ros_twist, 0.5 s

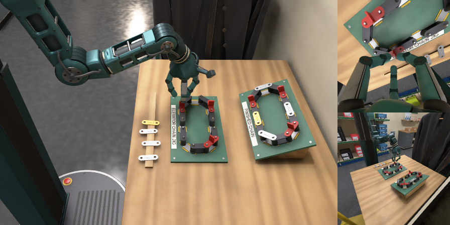R 486 69 84, 0 -4 -100, -89 -46 2, 25, tips 0 -16 152, 14 8 153, -26 15 155. Base. Camera 398 -681 752, 4 71 -70, 100 -5 1

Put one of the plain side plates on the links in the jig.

twist: {linear: {x: -0.037, y: -0.024, z: 0.000}, angular: {x: 0.02, y: 0.02, z: 0.13}}
gripper: {position: 0.035}
thumb: {thumb_x: 0.000, thumb_y: 0.000, thumb_z: 0.000}
index: {index_x: 0.000, index_y: 0.000, index_z: 0.000}
middle: {middle_x: -0.023, middle_y: 0.014, middle_z: 0.002}
cmd_vel: {linear: {x: 0.000, y: 0.000}, angular: {z: 0.000}}
